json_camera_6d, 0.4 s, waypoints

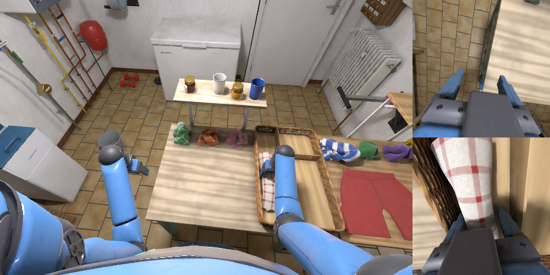R 330 197 939, 0 58 81, 100 8 -5, 71. L -313 152 807, 3 40 91, 99 8 -6, 80. Base. Head 6 54. Camera 918, 0 -58 -81
{"right": {"position": [0.330, 0.197, 0.939], "rotation": [0.095, -0.808, 0.581, 0.995, 0.078, -0.054], "gripper": 0.071}, "left": {"position": [-0.313, 0.152, 0.807], "rotation": [0.102, -0.911, 0.400, 0.994, 0.083, -0.064], "gripper": 0.080}, "base": [0.000, 0.000, 0.000], "head": [0.100, 0.946]}

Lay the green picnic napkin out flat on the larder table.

{"right": {"position": [0.331, 0.156, 0.871], "rotation": [0.099, -0.811, 0.577, 0.995, 0.082, -0.056], "gripper": 0.071}, "left": {"position": [-0.313, 0.152, 0.807], "rotation": [0.102, -0.911, 0.400, 0.994, 0.083, -0.065], "gripper": 0.080}, "base": [0.000, 0.000, 0.000], "head": [0.100, 0.946]}
